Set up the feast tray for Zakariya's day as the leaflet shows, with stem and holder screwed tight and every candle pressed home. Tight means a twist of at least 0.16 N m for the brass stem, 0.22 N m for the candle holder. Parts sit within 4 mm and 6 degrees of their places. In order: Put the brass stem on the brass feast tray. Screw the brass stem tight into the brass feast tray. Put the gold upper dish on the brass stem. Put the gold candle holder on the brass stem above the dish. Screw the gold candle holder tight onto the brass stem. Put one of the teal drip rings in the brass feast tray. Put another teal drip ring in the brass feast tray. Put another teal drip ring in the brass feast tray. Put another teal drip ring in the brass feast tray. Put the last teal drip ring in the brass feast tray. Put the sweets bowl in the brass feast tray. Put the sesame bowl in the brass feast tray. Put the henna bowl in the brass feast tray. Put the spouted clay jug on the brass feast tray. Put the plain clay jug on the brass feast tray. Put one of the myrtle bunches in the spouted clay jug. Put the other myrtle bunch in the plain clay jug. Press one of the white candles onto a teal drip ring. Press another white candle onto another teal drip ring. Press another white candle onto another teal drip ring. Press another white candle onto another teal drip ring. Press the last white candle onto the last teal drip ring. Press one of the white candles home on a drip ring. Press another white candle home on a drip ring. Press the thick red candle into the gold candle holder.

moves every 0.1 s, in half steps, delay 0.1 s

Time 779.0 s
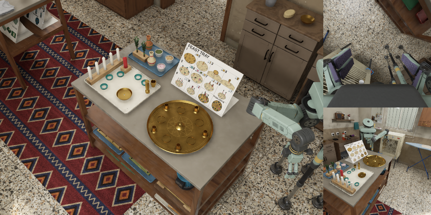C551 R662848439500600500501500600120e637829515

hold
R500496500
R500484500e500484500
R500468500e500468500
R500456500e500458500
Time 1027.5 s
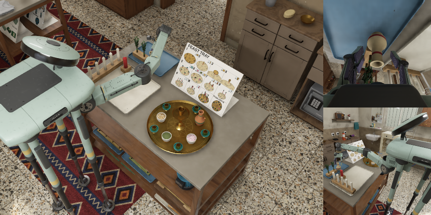C551 R495873665464593512466499406070e484827574

R500544500
R500528500
R500514498
hold
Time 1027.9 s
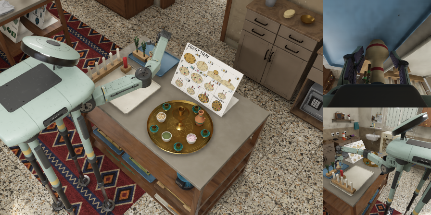C551 R495882665464593513466500406070e485833573

hold
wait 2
R500500502500500500479
hold
R500500500
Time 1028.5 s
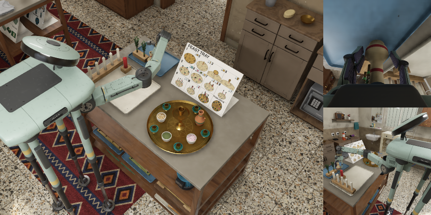C551 R495882665465593513465500406070e485833573

hold
hold
hold
R500496500
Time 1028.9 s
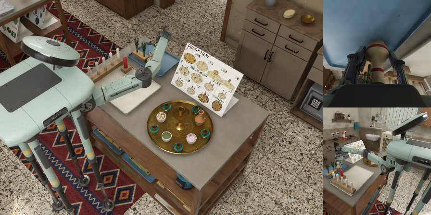C551 R495882665465593513465500406059e485833573

R500480500
R500460498
R505442490500498500500
R512434475500496500500
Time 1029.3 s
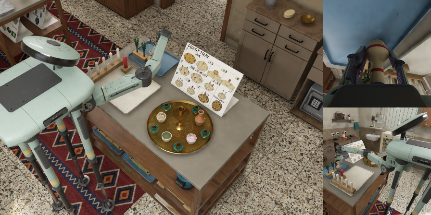C551 R495878665465593513465500406059e485831573

R524440448500492500500
R534454423500488500500
R541468409500486500500
R544478405500486502500
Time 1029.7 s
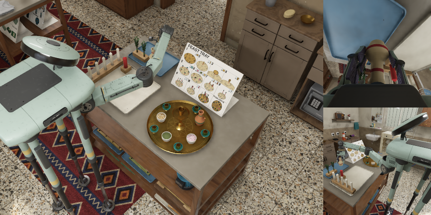C551 R500866654465593511471500404059e488825565

R546486401500486502500
R546490401500486502500
R544492401498484500500e510480431
R544494401498484500500e505466434
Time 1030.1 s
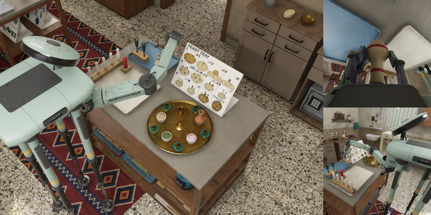C551 R509862633463593508481501402059e492824549

R546494399498486500500e501458436
R548496400500486502500e499470440
R546498401500484500500e497472444
R544500403498484500500e494482447
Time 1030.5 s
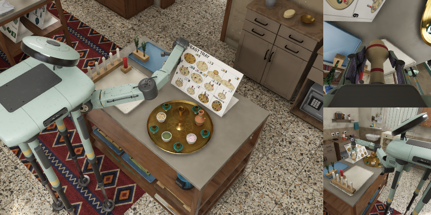C551 R519861612463593504492501400059e493817535

R544500401498486500500e496490452
R546504401500486500500e494486453
R546506401500486500500e491482457
R546506401498486500500e493488465
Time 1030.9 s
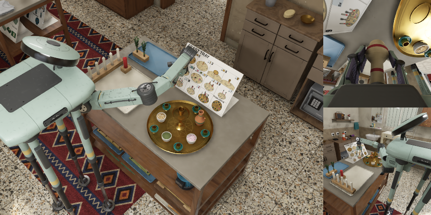C551 R529862591462593500503501400059e492814524

R546512403498486500500
R544520405498486500500
R537534417500488500500
R529546434500492500500
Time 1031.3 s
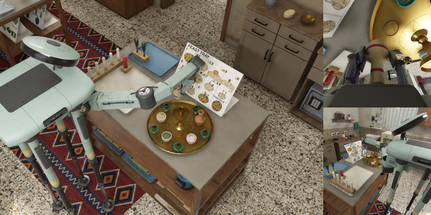C551 R538864570463593495513500401059e491814516

R519554463
R509556485
R502542496
R500526500
